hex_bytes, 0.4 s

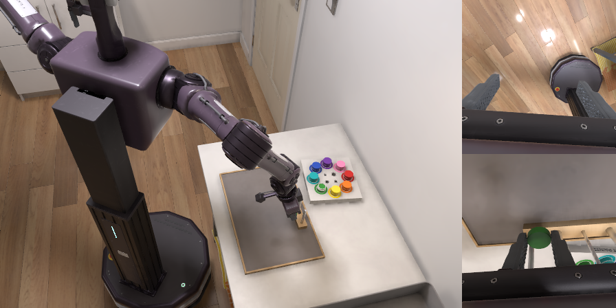R 229 1214 749, 25 97 6, -23 0 97, 33. L -554 959 1446, 0 100 0, 92 0 -38, 110. Base. Camera 1302, 1 77 64, 100 -2 0

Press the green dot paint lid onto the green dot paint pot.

624A9E5C685E7F7946C7C7FE7EF806800800800000800800800
